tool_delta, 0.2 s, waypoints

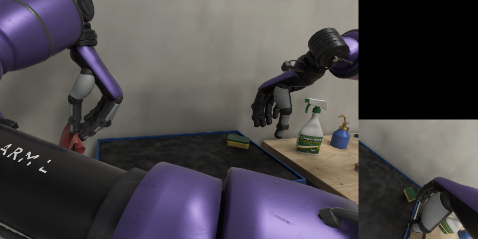R 359 296 847, 0 100 0, -29 0 96, 90, tips 26 24 218, 37 140 219, 7 140 219, -22 141 213, -48 145 191. L -277 267 647, -44 89 -14, -85 -46 -27, 0, tips 26 -71 217, 37 -95 220, 7 -89 219, -22 -88 212, -49 -92 191. Camera 431, 2 32 95, 100 -5 0

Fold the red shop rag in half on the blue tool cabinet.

R500500500t500500500i500500500m500500500r500500500l500501500 L500484532499500500500t502476491i499514494m501507496r500500500
